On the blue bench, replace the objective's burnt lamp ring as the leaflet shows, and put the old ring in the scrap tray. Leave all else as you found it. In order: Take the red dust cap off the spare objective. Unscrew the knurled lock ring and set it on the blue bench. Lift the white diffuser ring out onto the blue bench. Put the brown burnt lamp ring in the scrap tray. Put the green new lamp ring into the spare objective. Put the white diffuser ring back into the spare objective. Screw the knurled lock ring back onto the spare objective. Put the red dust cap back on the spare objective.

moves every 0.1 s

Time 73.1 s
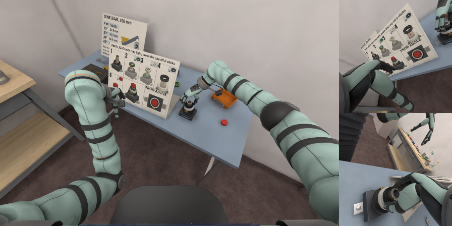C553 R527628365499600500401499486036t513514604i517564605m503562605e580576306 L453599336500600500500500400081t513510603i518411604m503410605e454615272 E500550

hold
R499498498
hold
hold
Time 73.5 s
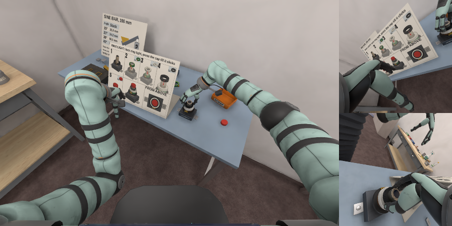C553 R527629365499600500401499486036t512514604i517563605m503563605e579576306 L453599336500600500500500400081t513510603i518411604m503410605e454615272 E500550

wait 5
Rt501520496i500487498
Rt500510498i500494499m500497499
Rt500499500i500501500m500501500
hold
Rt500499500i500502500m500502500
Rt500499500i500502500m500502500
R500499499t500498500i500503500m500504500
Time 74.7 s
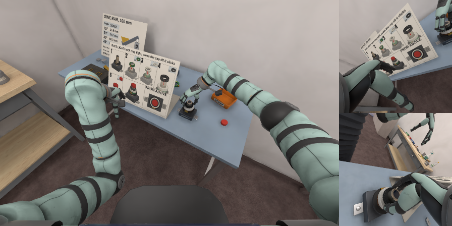C553 R527628365499600500401499487041t512511604i518565605m503564605e580577306 L453599336500600500500500400081t513510603i518411604m503410605e454615272 E500550

Rt501494500i500506500m500507500
Rt501495500
Rt501497500
hold
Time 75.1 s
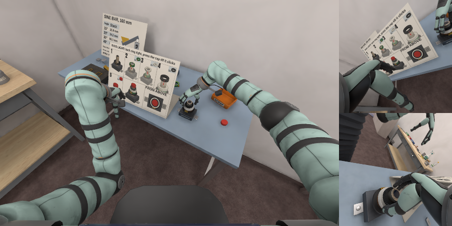C553 R527629365499600500401499487052t513506604i518571605m503571605e579577306 L453599336500600500500500400081t513510603i518411604m503410605e454615272 E500550

hold
R500497498500509499500m501500500
R499497499500521499500t500501500
R500498499500532500500
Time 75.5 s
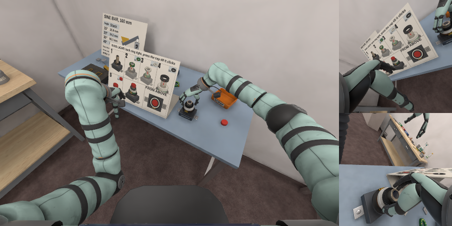C553 R527628366500600500400500509052t513507604i518571605m504571605e584577304 L453600336500600500500500400081t513510603i518411604m503410605e454615272 E500550

R501499499500541500500
R501499498501547500500
R500498498501551501500
R499499498500552501500
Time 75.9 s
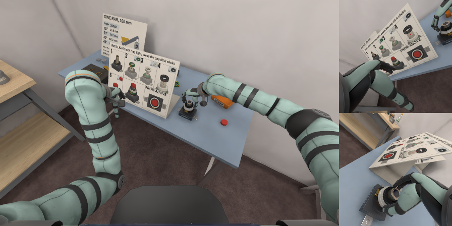C552 R527628366500600500432500573052t513507604i518571605m504571605e595577299 L453599336500600500500500400081t513510603i518411604m503410605e453615273 E500550

R498499499500551501500
R499499500501552500500
R499499500501552499500
R499499500500551499500
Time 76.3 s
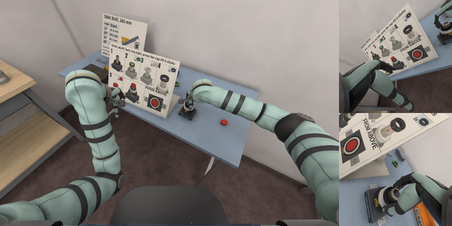C553 R527629366499600500504500600052t513507604i518571605m504571605e590582300 L453599336500600500500500400081t513510603i518411604m503410605e453615273 E500550

R500498500500548499500
R500498499500541499500
R500499499500534498500
R500499498500525498500
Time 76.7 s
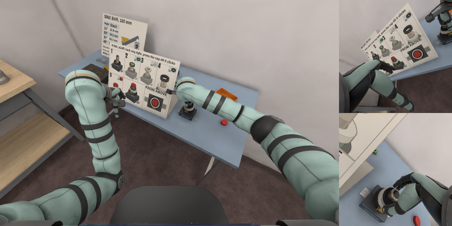C553 R527629366499600500559500581052t513507604i518571605m504571605e576587302 L453599336500600500500500400081t513510603i518411604m503410605e454615272 E500550

R500499498500516498500
R500499498500508499500
hold
hold
Rt500503500i500497500m500497500
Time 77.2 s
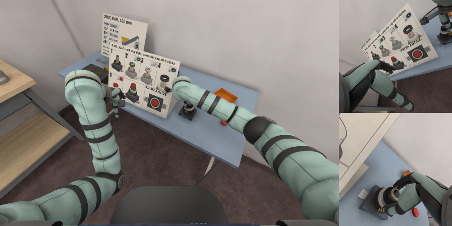C553 R527629366500600500567500574052t513507604i518571605m504571605e571588302 L453599336500600500500500400081t513510603i518411604m503410605e454615272 E500550

Rt500505500i500495500m500495500
Rt500505500i500495500
Rt500505500i500495500m500495500
Rt500504500i500495500m500495500
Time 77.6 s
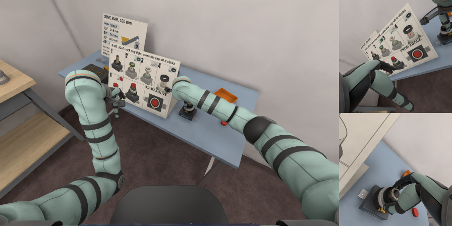C553 R527629366500600500567500574042t513512604i518566605m504567605e571588302 L453600336500600500500500400081t513510603i518411604m503410605e454615272 E500550

Rt500504500i500495500m500495500
Rt499500500i500499500m499500500
Rt500508499i500495499m500498499
Rt501516497i500490498m500496498
Rt502521495i499487497m500494498
Rt501520496
Rt501520495i499485497m500492498
Rt501520496m500492499
hold
Rm501493499
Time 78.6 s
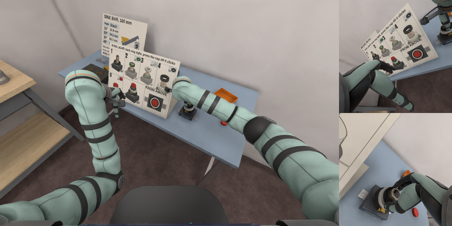C553 R527629366500600500567500574036t513515604i517564605m503563605e571588302 L453599336500600500500500400081t513510603i518411604m503410605e454615272 E500550

R500498499500499500500
R500498499500493500500
R500498498500484500500
R500498499500474500500
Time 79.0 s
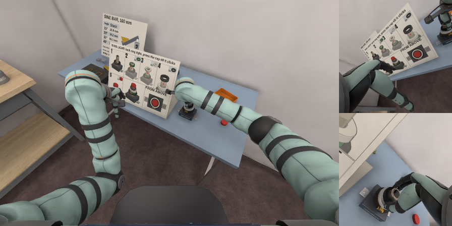C553 R527629366500600500557500582036t513515604i517564605m503563605e574588301 L453600336500600500500500400081t513510603i518411604m503410605e454615272 E500550

R500498499500467500500
R500498499500461500500e534487497
R500498499500456500500
R500498498500454501500
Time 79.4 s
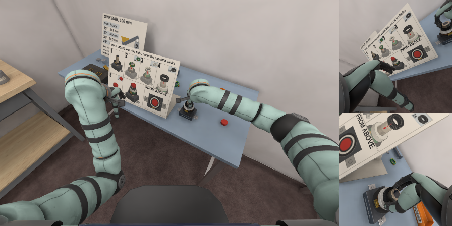C553 R527628366501600500502500600036t513514604i517564605m504563605e588583300 L453599336500600500500500400081t513510603i518411604m503410605e454615273 E500550

R500499498500453501500
R500499498500452501500
R500498498500452501500
R500498498500453500500
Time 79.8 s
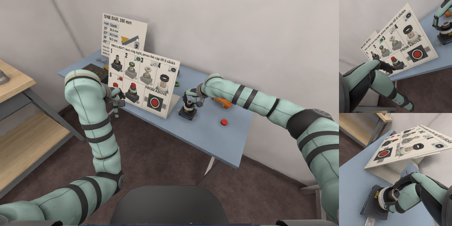C553 R527628365500600500435500576036t512515604i517564605m503564605e596576299 L453599336500600500500500400081t513510603i518411604m503410605e454615272 E500550

R500498499500453500500
R499498499500455501500
R499498498500459501500
R499498498500466501500
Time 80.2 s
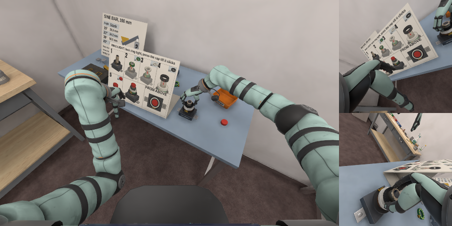C553 R527628365500600501402499518036t512515604i517564605m504564605e589576303 L453599336500600500500500400081t513510603i518411604m503410605e454615272 E500550

R499497498500473500500
R499496498500481500500
R499496498500489500500
R499496498500495500500
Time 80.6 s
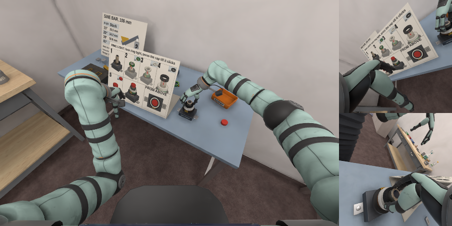C553 R527628365499600501401499487036t512514605i517564605m504563605e581575305 L453599336500600500500500400081t513510603i518411604m503410605e454615272 E500550

hold
hold
hold
hold
R499498498
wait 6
Rt503521495i500487497
hold
hold
R499498498
hold
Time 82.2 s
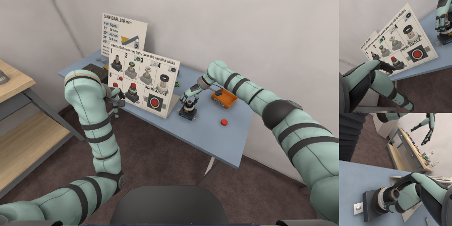C553 R527628365499600501401499486037t513514604i518564605m503563605e580575306 L453599336500600500500500400081t513510603i518411604m503410605e454615272 E500550

Rt502517496i499489498m500495498
Rt501507499i500496499m500498499
Rt500499500i500501500m500501500
Rt500499500
Rt500499500i500502500m500502500
Rt500499500i500503500m500503500
Rt501496500i500505500m500506500
Rt501494500i500506500m500507500
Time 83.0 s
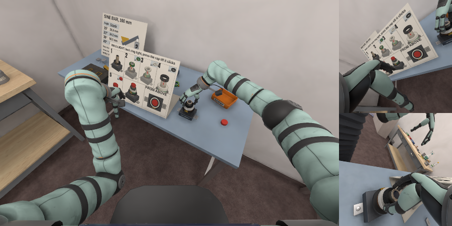C553 R526628365499600501401499486046t513510605i518568605m503568605e581575306 L453599336500600500500500400081t513510603i518411604m503410605e454615272 E500550

Rt500495500m500505500
Rt500498500
hold
Rt500501500
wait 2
R500498499500509499500
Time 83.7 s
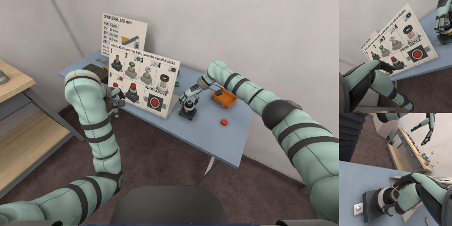C553 R526628365499600501401499488052t513507605i518572605m503572605e581575306 L453599336500600500500500400081t513510603i518411604m503410605e454615272 E500550

R500497499500521499500
R501497499500532500500
R501498499500541500500
R500499499500548500500
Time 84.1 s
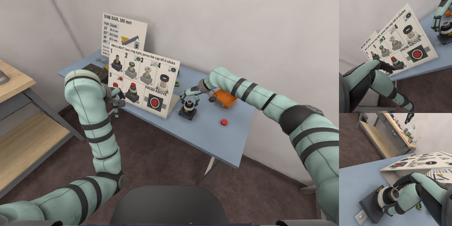C553 R527628366501600500405501533052t513507605i518572605m503572605e592575302 L453599336500600500500500400081t513510603i518411604m503410605e454615272 E500550

R499499498500551501500
R498499498500551501500
R498499499501551500500
R499499500501552500500
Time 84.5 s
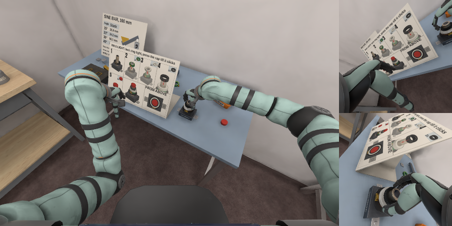C553 R526628365500600499465501594052t513507605i518572605m503572605e596575300 L453599336500600500500500400081t513510603i518411604m503410605e454615273 E500550

R500498500501553500500
R500498500501551499500
R500498500501548499500
R499498500500541498500
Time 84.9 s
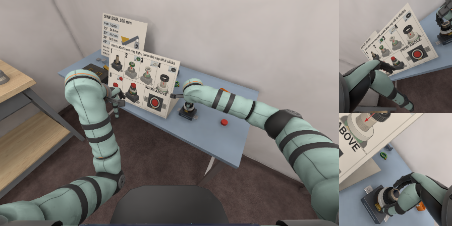C553 R527628366498600500531500595052t513507605i518572605m503572605e584581302 L453599336500600500500500400081t513510603i518411604m503410605e454615273 E500550

R499498499500534498500
R500499499500525498500
R500499498500516499500
R500498498500508499500
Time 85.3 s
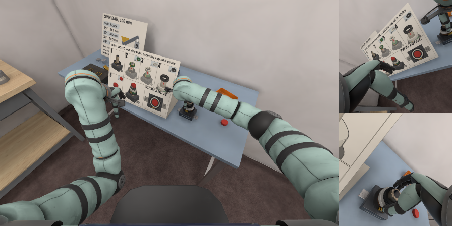C553 R527628366499600501566500575052t513507605i518572605m503572605e573584304 L453599336500600500500500400081t513510603i518411604m503410605e454615272 E500550

hold
hold
hold
Rt500503500i500497500m500497500
Rt500505500i500495500m500495500
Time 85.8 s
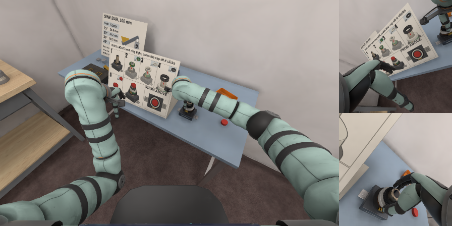C553 R527628366500600500567500574050t513508605i518570605m503570605e572584304 L453599336500600500500500400081t513510603i518411604m503410605e454615273 E500550

Ri500495500m500495500
Rt500505500i500495500m500495500
Rt500504500i500495500m500495500
Rt500504500i500495500m500495500
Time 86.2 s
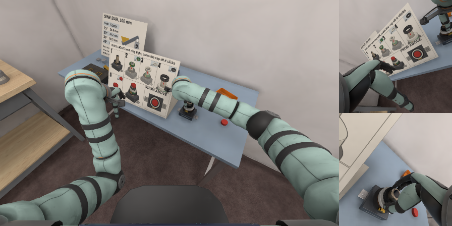C553 R527628366500600500567500574039t513513605i518565605m503565606e572584304 L453599336500600500500500400081t513510603i518411604m503410605e454615272 E500550

Rt499500500i500501500m500499500
Rt500507499i500496499m500498499
Rt501515497i499491498m500496498
Rt502521496i499486498m500493498
hold
Rt501520495i500486497m500491498
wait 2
R500498499500492500500
R500498498500483500500
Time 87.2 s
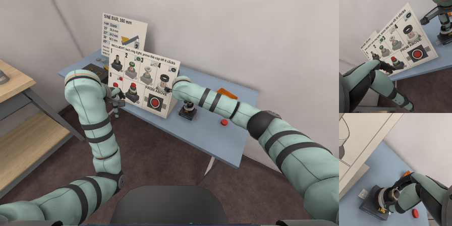C553 R527628366500600500563500578036t513515604i518563605m503564605e574584304 L453599336500600500500500400081t513510603i518411604m503410605e454615272 E500550

R500498498500475500500
R500498498500467500500e529490497
R500498498500460500500
R500498498500456501500
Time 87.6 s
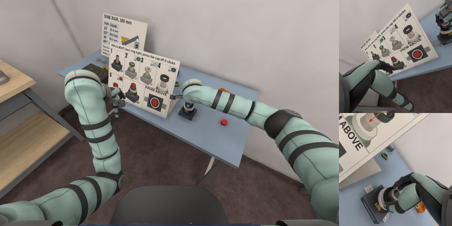C553 R527628366501600500520499598036t514515604i518563605m503564605e585581302 L453599336500600500500500400081t513510603i518411604m503410605e454615272 E500550

R500498498500454501500
R500499499500453500500
R500498499500452500500
R500498499500452501500
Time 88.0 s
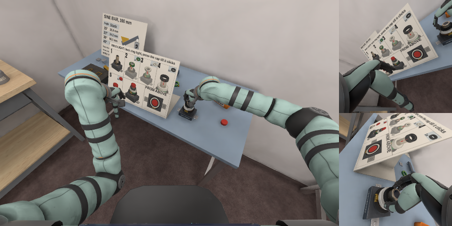C553 R526628366501600500458500591036t513515604i518563605m503564605e596575300 L453599336500600500500500400081t513510603i518411604m503410605e454615273 E500550

R500498499500452501500
R500498499500453501500
R500498499500456501500
R499498499500459500500
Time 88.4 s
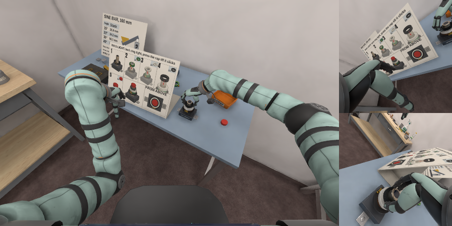C553 R527628365500600501406499533036t514515604i518563605m503564605e593574302 L453599336500600500500500400081t513510603i518411604m503410605e454615273 E500550

R499498499500465500500
R499497499500473501500
R499496498500481500500
R499496498500488500500
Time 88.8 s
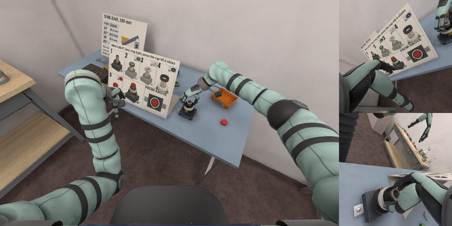C553 R527628365499600501400499494036t514515604i518563605m503563605e583574306 L453599336500600500500500400081t513510603i518411604m503410605e454615272 E500550

R499496499499494500500t499520496i499487498
hold
hold
hold
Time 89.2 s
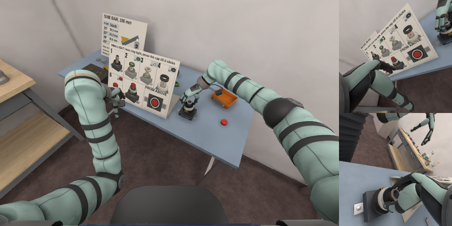C553 R527628365499600500401499486036t514514605i518563605m503563605e581574306 L453599336500600500500500400081t513510603i518411604m503410605e454615272 E500550

hold
R499498498
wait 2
R500498499
R499498498
R499498498
Rt499522495m501493498
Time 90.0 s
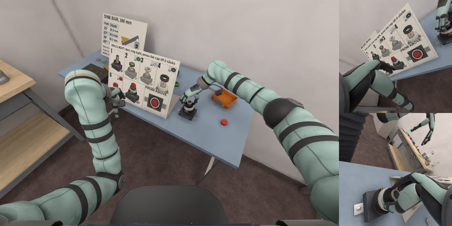C553 R527628365499600500401499486036t513514605i518562605m503563605e581574306 L453599336500600500500500400081t513510603i518411604m503410605e454615272 E500550

hold
Rt500515497i499492498m501495499
Rt500504500i500498500m500499500
Rt501499500i500501500m499500500
Rt501499500i500501500m499501500
Rt501499500i500502500m500502500
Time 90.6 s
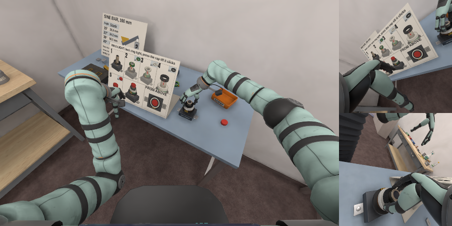C553 R527628365499600500401499486041t513511605i518564605m502564605e581574307 L453599336500600500500500400081t513510603i518411604m503410605e454615272 E500550

Rt500498500i500503500m500503500
Rt500495500i500506500m500506500
Rt500494500i500507500m500506500
Rt500496500m501505500
Rt500499500
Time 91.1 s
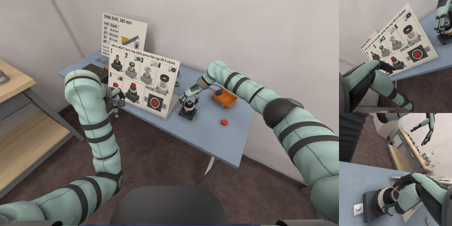C553 R526628365499600500401499486051t513507605i518570605m503570605e581574307 L453599336500600500500500400081t513510603i518411604m503410605e454615272 E500550

hold
hold
R500498499500510500500
R500497500500521500500
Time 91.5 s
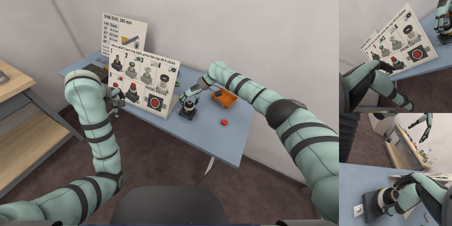C553 R527628365499600500400499492053t513507605i518572605m504572605e583574306 L453599336500600500500500400081t513510603i518411604m503410605e454615272 E500550

R500497499500532500500
R501499499500541499500
R500499499501546499500
R499499498501549500500
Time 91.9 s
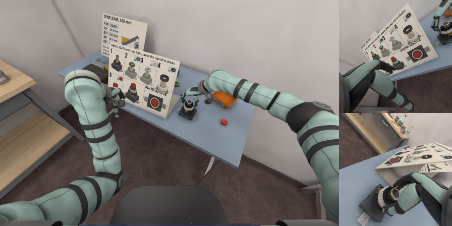C553 R527628366502600500418501558053t513507605i518572605m504572605e594572302 L453599336500600500500500400081t513510603i518411604m503410605e454615273 E500550

R498499498500550501500
R498498499500551501500
R498498500501552501500
R499499501502552500500
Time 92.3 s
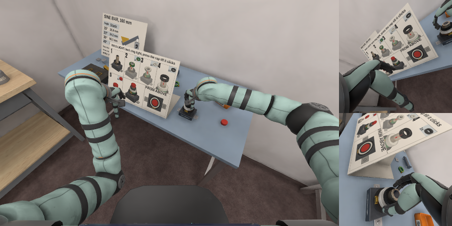C553 R527628366499600499483500599053t513507605i518572605m504572605e594573301 L453599336500600500500500400081t513510603i518411604m503410605e454615273 E500550

R500499500501551499500
R500499499500548499500
R500498499500542499500
R500498499500535498500
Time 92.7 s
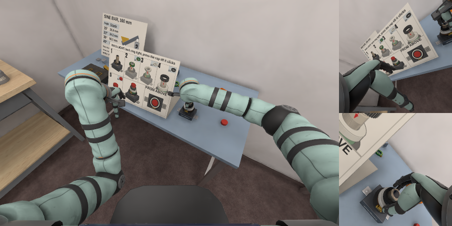C553 R527628366498600500549500587053t513507605i518572605m504572605e581579304 L453599336500600500500500400081t513510603i518411604m503410605e454615273 E500550

R500499499500526498500
R500499499500517499500
R500498498500509499500
hold
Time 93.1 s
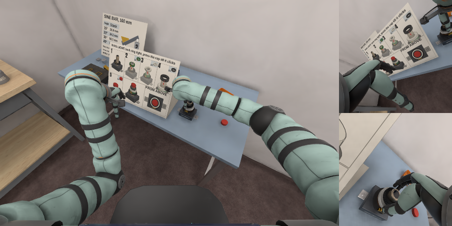C553 R527628366500600501567500574053t513507605i518572605m504572605e574581305 L453599336500600500500500400081t513510603i518411604m503410605e454615272 E500550

R500499499
hold
Rt500502500i500498500m500498500
Rt500505500i500495500m500495500
hold
Rt500504500i500495500m500495500
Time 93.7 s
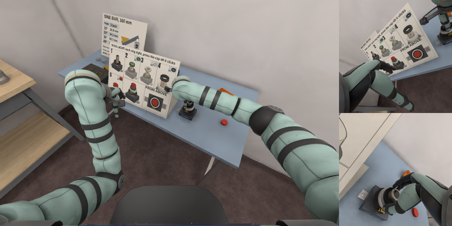C553 R527628366500600501567500574046t513510605i518568605m504568606e573581305 L453599336500600500500500400081t513510603i518411604m503410605e454615272 E500550

Rt500504500i500495500m500495500
Rt500504500i500495500m500495500
Rt500499500i500495500m500495500
Rt500502500i499498500m500499500
Rt500510499i499494499m500497499
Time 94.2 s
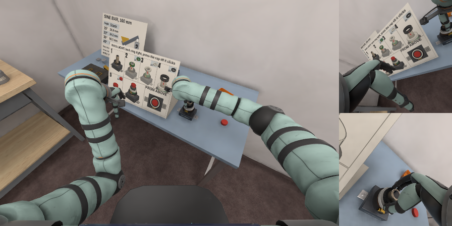C553 R527628366500600501567500574040t513511605i518564606m504564606e573581305 L453599336500600500500500400081t513510603i518411604m503410605e454615272 E500550

Rt501519497i499490498m500495498
Rt501522495i500487497m500493498
Rt501522495i500486497m500491498
Ri500485497
Rt500515497i499489498m500493498
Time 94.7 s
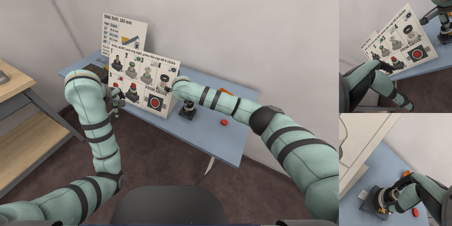C553 R527628366500600501567500574037t513514605i518563605m503563605e573581305 L453599336500600500500500400081t513510603i518411604m503410605e454615272 E500550

hold
R500498498500499500500i499490498
R500498498500493500500
R500498498500485500500t500517497i500489498
R500498498500476500500t500516497i500490498e522493498
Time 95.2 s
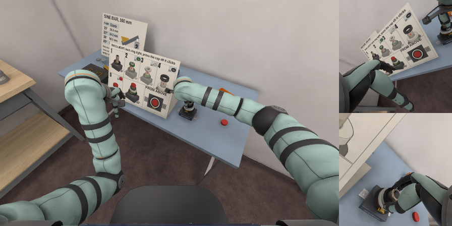C553 R527628366500600500558499581037t513513605i518563605m503563605e576580305 L453599336500600500500500400081t513510603i518411604m503410605e454615272 E500550

R500498498500467500500i500489498
R500498498500461500500t500519496i499488497
R501498498500457500500t500521496i499486497m501492498
R501498497500454500500t500522495
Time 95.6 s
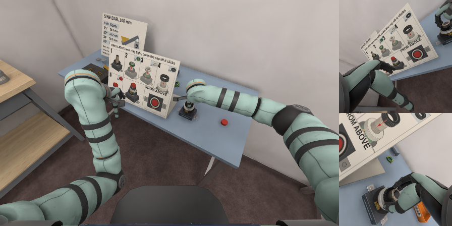C553 R527628366501600500505500600037t513513604i518563605m503563605e589576302 L453599336500600500500500400081t513510603i518411604m503410605e454615272 E500550

R501498498500452501500
R501498498500452501500i499485497m500491498
R501498498500452500500
R501498499500452500500
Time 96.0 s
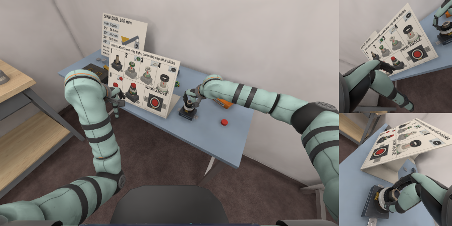C553 R526628365501600500444500583036t513515604i518563606m503564606e597571301 L453599336500600500500500400081t513510603i518411604m503410605e454615272 E500550

R501498500500453501500
R501498500500455501500
R500498500500458501500
R499497500500465500500
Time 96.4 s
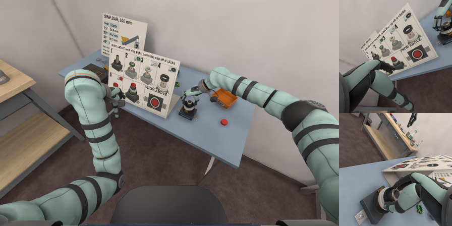C553 R527628365499600501402499520036t514514604i518563606m503563606e590573304 L453599336500600500500500400081t513510603i518411604m503410605e454615273 E500550

R499497500500472500500
R499497499500480500500
R499496499500488500500
R499496499500494500500t498521495
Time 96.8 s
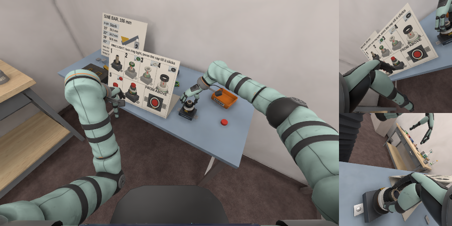C553 R527628365499600501401499488036t514514605i518563606m503563606e582573306 L453599336500600500500500400081t513510603i518411604m503410605e454615272 E500550

hold
hold
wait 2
R499498499
hold
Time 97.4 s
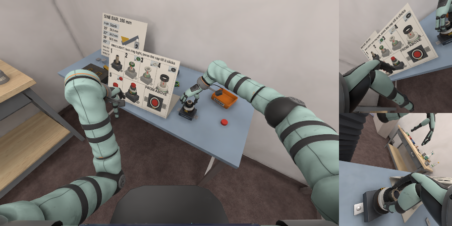C553 R527628365499600501401499486036t513514604i518563606m503563606e581573307 L453599336500600500500500400081t513510603i518411604m503410605e454615273 E500550

hold
R499498499
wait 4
Rt498516497i500489498m501494498
Rt499505499i500496499m500498499
Rt500499500i500501500m500501500
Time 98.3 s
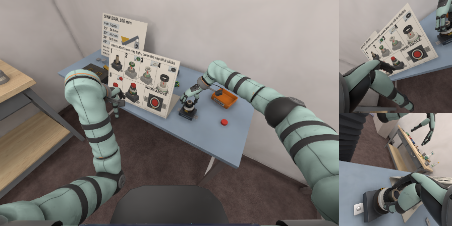C553 R527628365499600501401499486037t513513604i518562606m504563606e581573307 L453599336500600500500500400081t513510603i518411604m503410605e454615273 E500550

R500498499t500499500i500502500m500501500
Rt500499500i500502500m500502500
Rt500498500i500502500m500503500
Rt500495500i499506500m500506500
Rt500494500i500507500m500507500
Rt500497500
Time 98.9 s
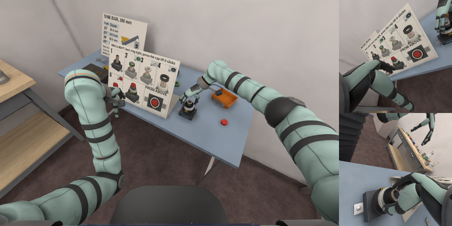C553 R527628365499600501401499486047t513509605i518568606m503568606e581573307 L453599336500600500500500400081t513510603i518411604m503410605e454615272 E500550

hold
hold
hold
R499497499500510500500
R499496500500521500500
